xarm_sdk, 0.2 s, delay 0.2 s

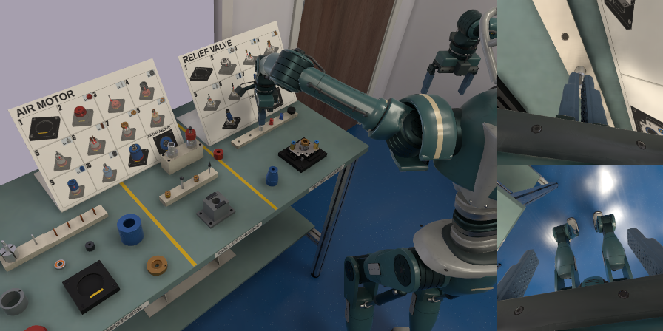R 352 -26 242, 0 0 -100, 0 -100 0, 110. L 470 497 53, 0 0 -100, 100 1 0, 5. Base. Camera -625 709 920, 71 -12 -70, -11 -99 5
right.set_servo_cartesian([351.7, -26.4, 242.1, -180.0, 0.0, -0.1])
right.set_gripper_position(850)
left.set_servo_cartesian([469.8, 497.2, 53.5, -179.7, 0.0, 90.6])
left.set_gripper_position(38)
base.move(0.0, 0.0, 0.0)

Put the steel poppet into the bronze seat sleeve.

right.set_servo_cartesian([351.4, -26.5, 242.2, -180.0, 0.0, -0.1])
left.set_servo_cartesian([461.7, 489.0, 88.6, -179.8, 0.0, 90.7])
left.set_gripper_position(40)
base.move(-0.1, 0.2, 0.0)
